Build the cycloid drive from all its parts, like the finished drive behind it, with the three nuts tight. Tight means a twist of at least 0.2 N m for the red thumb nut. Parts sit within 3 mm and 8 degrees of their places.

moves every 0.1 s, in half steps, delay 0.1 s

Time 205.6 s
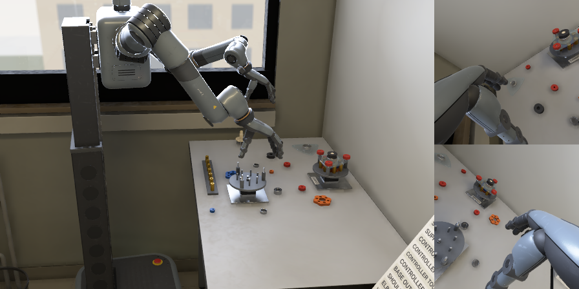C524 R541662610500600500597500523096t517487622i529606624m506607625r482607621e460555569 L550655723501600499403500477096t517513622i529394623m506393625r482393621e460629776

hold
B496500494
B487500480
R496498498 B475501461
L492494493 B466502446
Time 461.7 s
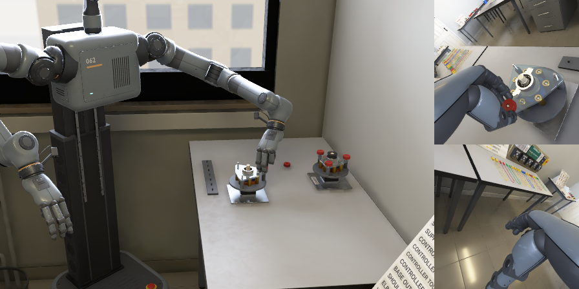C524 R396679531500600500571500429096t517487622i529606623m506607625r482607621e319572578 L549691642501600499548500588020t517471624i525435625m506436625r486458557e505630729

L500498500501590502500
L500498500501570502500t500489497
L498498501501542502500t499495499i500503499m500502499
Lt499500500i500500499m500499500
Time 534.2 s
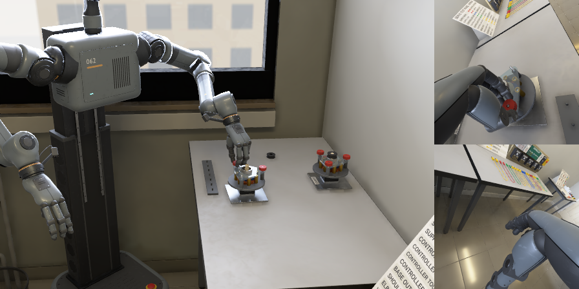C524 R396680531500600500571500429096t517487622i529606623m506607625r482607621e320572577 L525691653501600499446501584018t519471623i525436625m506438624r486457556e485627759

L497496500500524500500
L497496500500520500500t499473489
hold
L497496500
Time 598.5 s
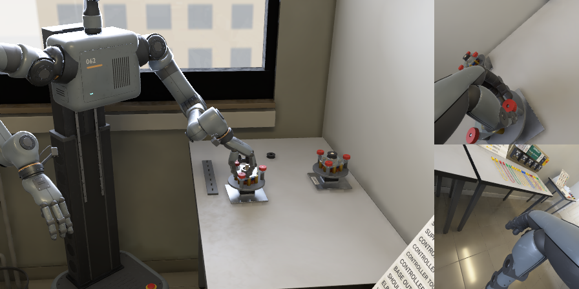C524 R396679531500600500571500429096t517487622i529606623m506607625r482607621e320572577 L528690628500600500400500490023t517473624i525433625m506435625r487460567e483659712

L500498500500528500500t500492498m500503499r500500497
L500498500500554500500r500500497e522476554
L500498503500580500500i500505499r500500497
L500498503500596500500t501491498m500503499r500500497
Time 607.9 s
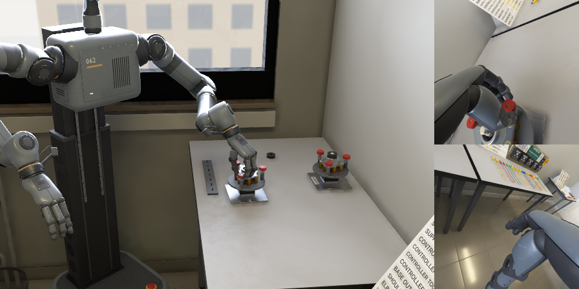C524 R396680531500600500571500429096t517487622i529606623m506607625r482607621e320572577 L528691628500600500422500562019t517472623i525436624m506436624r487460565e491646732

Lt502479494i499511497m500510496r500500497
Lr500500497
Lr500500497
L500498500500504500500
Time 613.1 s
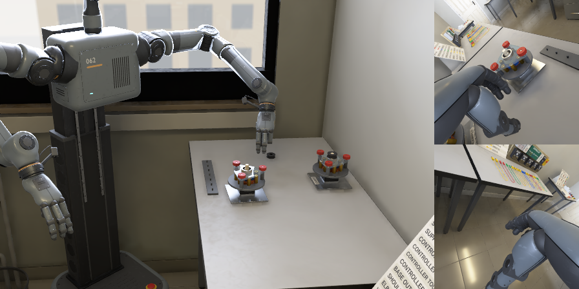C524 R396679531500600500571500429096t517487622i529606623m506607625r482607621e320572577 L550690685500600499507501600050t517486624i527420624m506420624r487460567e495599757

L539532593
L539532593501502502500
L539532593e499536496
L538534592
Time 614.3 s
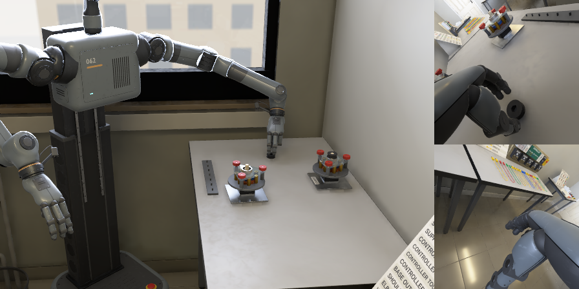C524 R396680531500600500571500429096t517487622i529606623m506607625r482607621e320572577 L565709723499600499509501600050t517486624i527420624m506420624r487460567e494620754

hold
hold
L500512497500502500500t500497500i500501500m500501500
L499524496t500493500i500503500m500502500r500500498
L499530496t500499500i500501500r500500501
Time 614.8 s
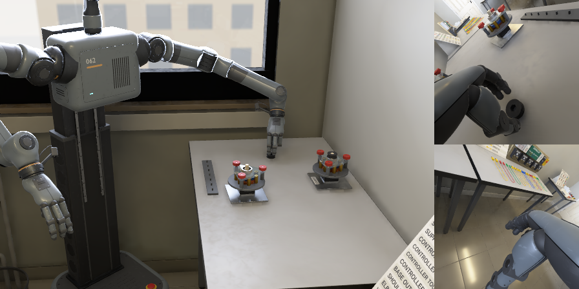C524 R396679531500600500571500429096t517487622i529606623m506607625r482607621e320572577 L565710723500600499510501600048t517485624i527420624m506420624r487460566e494621753

L502526499500502497500r500500501
L499516498t500503500r500500501
L498504501500500500500
hold
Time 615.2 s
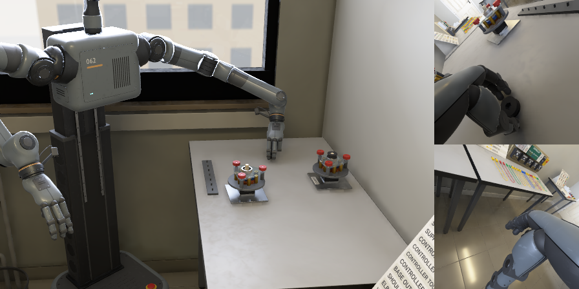C524 R396679531500600500571500429096t517487622i529606623m506607625r482607621e320572577 L565715723500600499511501599046t517484624i526421624m506422624r487460567e494625751

Lt500497500i500503500m500502500
Lt500495500i500505500m500505500
Lt500495500
Lt500496500i500504500m500505500
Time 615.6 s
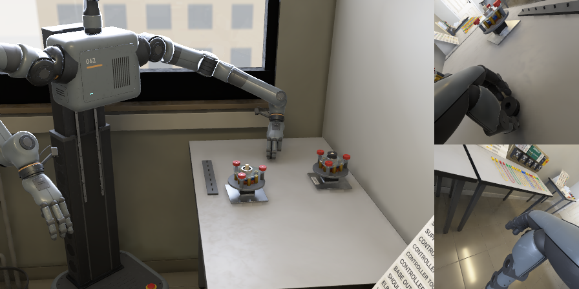C524 R396680531500600500571500429096t517487622i529606623m506607625r482607621e320572577 L565715723500600499510501599040t517481624i526425624m506425624r487460567e495625750

Lt500496500i500504500m500504500
Lt500496500i500504500m500504500
Lt500499500i500504500m500505500
Lt500498500i500501500m500501500
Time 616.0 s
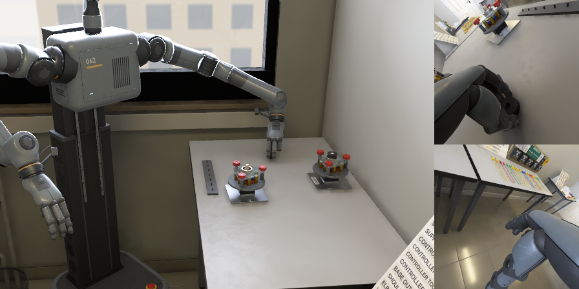C524 R396679531500600500571500429096t517487622i529606623m506607625r482607621e320572577 L565715723500600499510501599033t517478624i526429625m506429625r487460567e495625750

Lt501494499i500501500r500500498
Lr500500497
Lt500493499i500503500m500503499r500500497
Lt500495499m500504499r500500497
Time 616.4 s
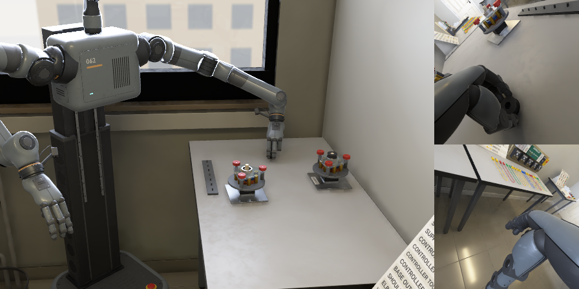C524 R396679531500600500571500429096t517487622i529606623m506607625r482607621e320572577 L565715723500600499510501599032t517477624i526429625m506429625r487460565e495625751

Li500504499r500500497
Lt500495499
Lr500499498
hold
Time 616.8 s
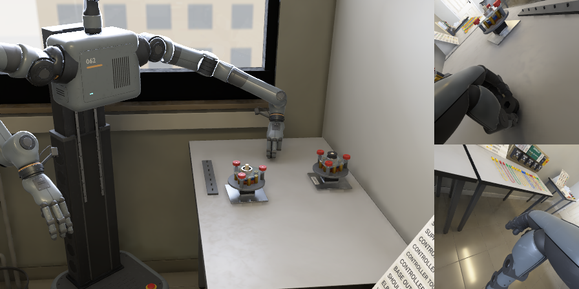C524 R396679531500600500571500429096t517487622i529606623m506607625r482607621e320572577 L565715723500600499510501599029t517476623i526430624m506431624r487460561e495625751

L500492500
L499484498t501497500
L499472498
L499460496e499464518
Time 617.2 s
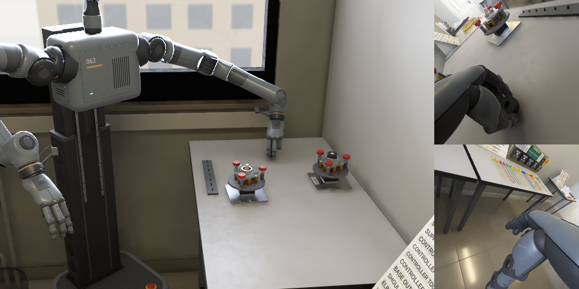C524 R396680531500600500571500429096t517487622i529606623m506607625r482607621e320572577 L565713723500600499510501599029t517476623i526430624m506431624r487459560e494624751

L490444475500496500500i500502500r500500501
L478438449500494500500
L467446424500494500500
L463458410500494500500t500496499
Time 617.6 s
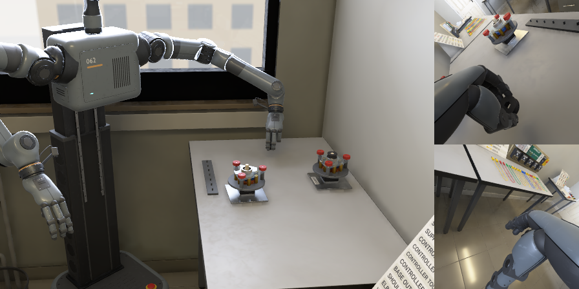C524 R396679531500600500571500429096t517487622i529606623m506607625r482607621e320572577 L562701715500600500507500600029t517476624i526430625m506431624r487459561e493613758

L458466403498492501500t500495499i500503500m500502500r500500499
L460468402498490501500e506450501
L461468404500490500500t500495499i500504499e511450491
L461466404500492500500e513454485
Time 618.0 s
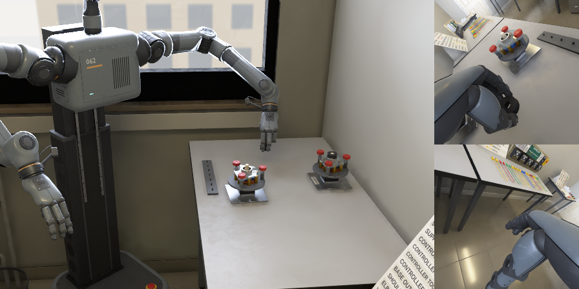C524 R396680531500600500571500429096t517487622i529606623m506607625r482607621e320572577 L554694694500600500501500600029t517476623i526430625m506431625r487459560e493602759

L458466403498492501500
L458466403497490500500
L460466402499490498500
L460468402500492500500
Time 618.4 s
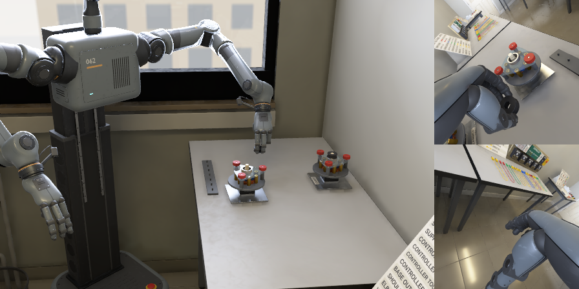C524 R396680531500600500571500429096t517487622i529606623m506607625r482607621e320571577 L546686673500600500494500600028t516476623i526431625m506431625r487459560e496594756

L460470402498492501500
L458474403498492501500
L461484407497492500500
L465496416499494498500
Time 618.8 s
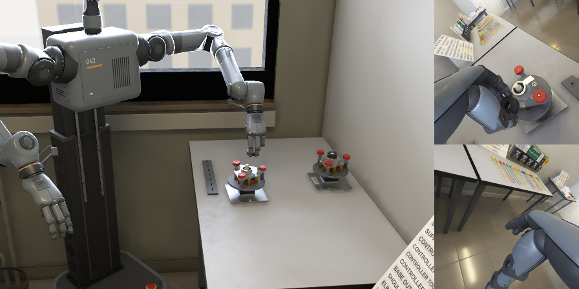C524 R396679531500600500571500429096t517487622i529606623m506607625r482607621e320571577 L537680652500600500489500599028t516476623i526431625m506431625r487459560e500599752

L476512443500496500500
L488524471
L497520492
hold
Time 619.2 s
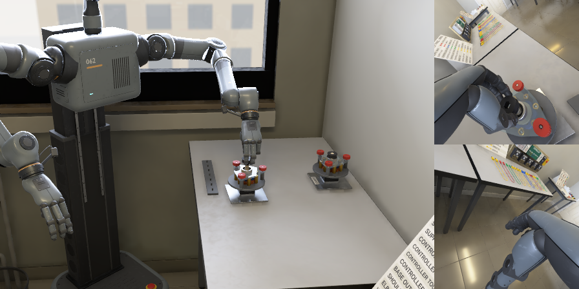C524 R396680531500600500571500429096t517487622i529606623m506607625r482607621e320571577 L533683641500600500486500599028t516476623i526431625m506431625r487459560e502610747

hold
hold
L499500498499500498500
L502500499497502500500
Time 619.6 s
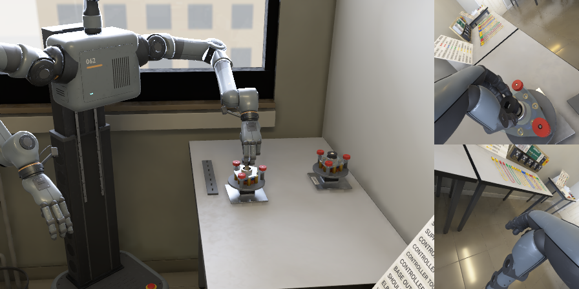C524 R396679531500600500571500429096t517487622i529606623m506607625r482607621e320572577 L533684642500600500486500599028t516476623i526431625m506431625r487459560e502611747

L502502499497504500500
L503504500499504498500
L500506500
L500504500
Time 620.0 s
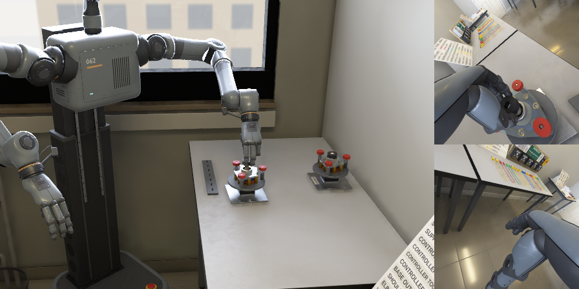C524 R396679531500600500571500429096t517487622i529606623m506607625r482607621e320572577 L534684641501600498488502599028t516476623i526431625m506431625r487459560e502611747

L500504500
L500506500
L498506501
L498506501
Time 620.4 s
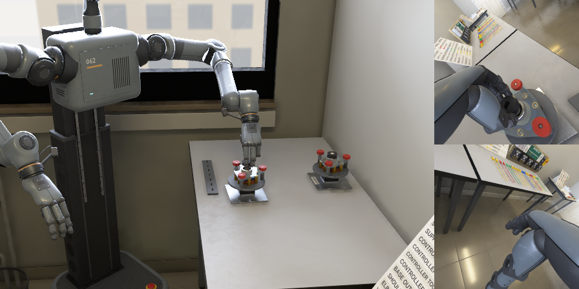C524 R396680531500600500571500429096t517487622i529606623m506607625r482607621e320572577 L534685641501600498488502599028t516476623i526431625m506431625r487459560e502612747

L500508500
L500510500
L500510500
L500510500
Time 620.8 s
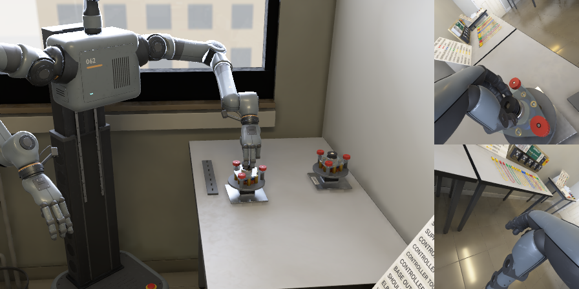C524 R396680531500600500571500429096t517487622i529606623m506607625r482607621e320572577 L534687641501600498488502599028t516476623i526431625m506431625r487459560e502613746

L500508500
L500504500
L500502500
hold
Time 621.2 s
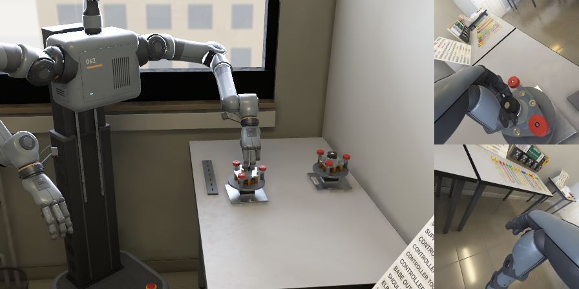C524 R396679531500600500571500429096t517487622i529606623m506607625r482607621e320572577 L534689641501600498488502599028t516476623i526431625m506432625r487459560e502614746

Lm500503499r500499499
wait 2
Lt501496500i500502500m500502499
L500502500r500501501
hold
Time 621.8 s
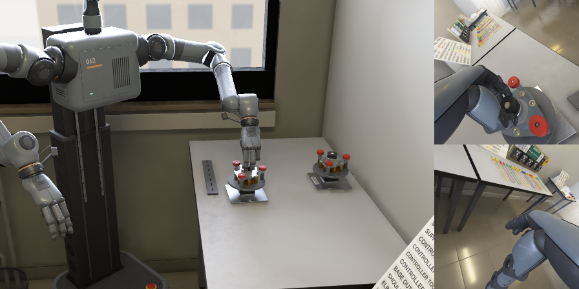C524 R396680531500600500571500429096t517487622i529606623m506607625r482607621e320572577 L534689641501600498488502599028t517476624i526431625m506432624r487458559e502615746

hold
L500500500r500500501
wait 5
Lm500501500
hold
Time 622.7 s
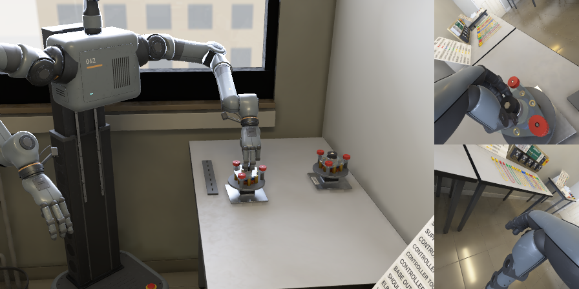C524 R396680531500600500571500429096t517487622i529606623m506607625r482607621e320572577 L534689641501600498488502599028t517476624i526430625m506432624r487459561e502615746

hold
Lt500497500i500502500
Lt500499500i500501500m500501500
Lt500501500i500499500m500499500
Lt500501500i500498500m500498500
Lt500502500i500498500m500497500
Lt500503500i500497500m500497500
Lt500506500i501494500m500494500r500500501
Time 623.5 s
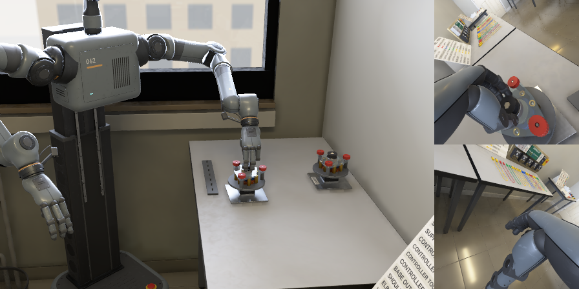C524 R396680531500600500571500429096t517487622i529606623m506607625r482607621e320572577 L534689641501600498488502599032t517478624i526429625m506430625r487459561e502615746

Lt500507500i501493500m500493500r500501503
Li500496500r500501504
Lr500501504
hold
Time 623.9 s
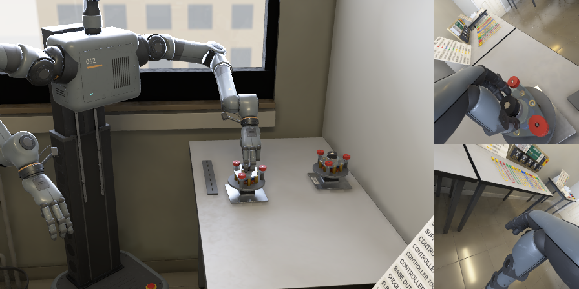C524 R396679531500600500571500429096t517487622i529606623m506607625r482607621e320571577 L534689641501600498488502599046t517485624i526422625m506422625r487460564e502615746

hold
Lt500500499
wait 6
L500498500
L500494500
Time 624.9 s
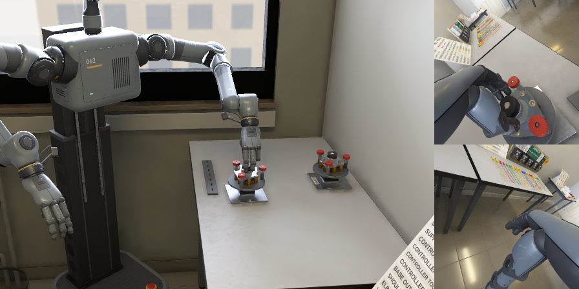C524 R396680531500600500571500429096t517487622i529606623m506607625r482607621e320572577 L534689641501600498488502599047t517485623i526422625m506422625r487460566e502615746

L500480500
L497464500t500503501i500496500m500496500
L486444495t500508501i501491500m500491500
L471430489t500510500i501489500m500489500
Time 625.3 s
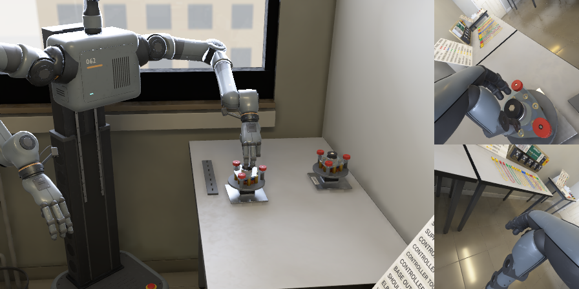C524 R396680531500600500571500429096t517487622i529606623m506607625r482607621e320572577 L533683641501600498488502599052t516487624i527419625m506419625r487460566e502612747

L451430479
L435440472
L430450471
L436458473
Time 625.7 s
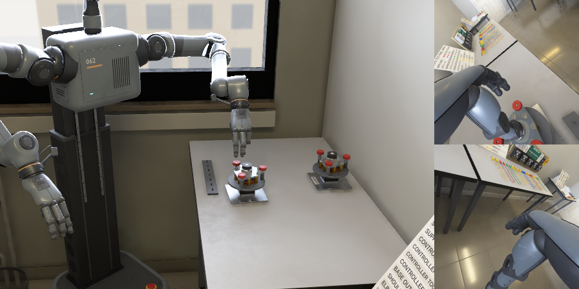C524 R396680531500600500571500429096t517487622i529606623m506607625r482607621e320572577 L522669636501600498488502599069t516496623i527410625m506410625r487460566e502606748

L454472480
L473484488
L486492495
hold
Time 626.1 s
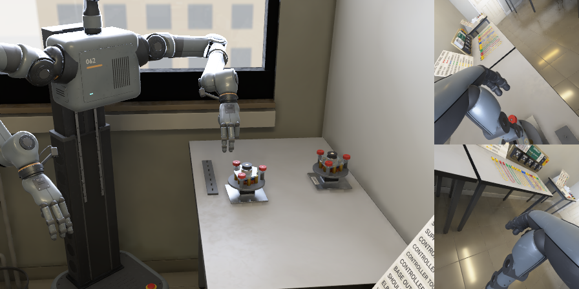C524 R396680531500600500571500429096t517487622i529606623m506607625r482607621e320572577 L513664632501600499488502599069t516496623i527410625m506410625r487460566e503606747

hold
hold
hold
hold
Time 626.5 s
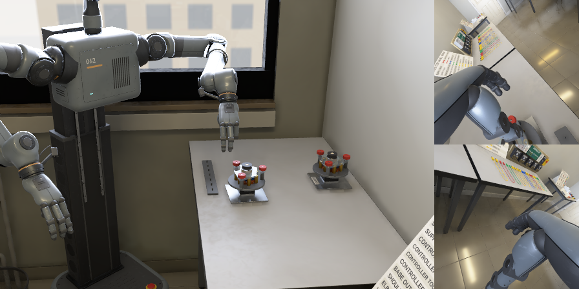C524 R396679531500600500571500429096t517487622i529606623m506607625r482607621e320571577 L513664632501600498488502599069t516496623i527410625m506410625r487460566e503606747

hold
hold
hold
hold
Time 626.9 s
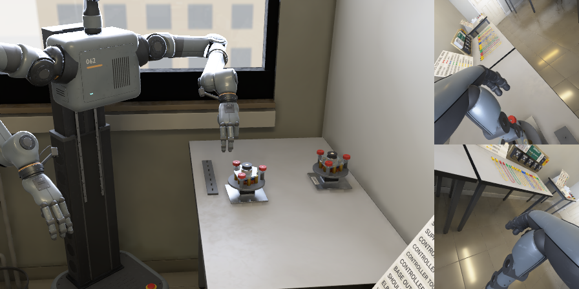C524 R396679531500600500571500429096t517487622i529606623m506607625r482607621e320572577 L513664632501600498488502599069t516496623i527410625m506410625r487460566e503606747

done
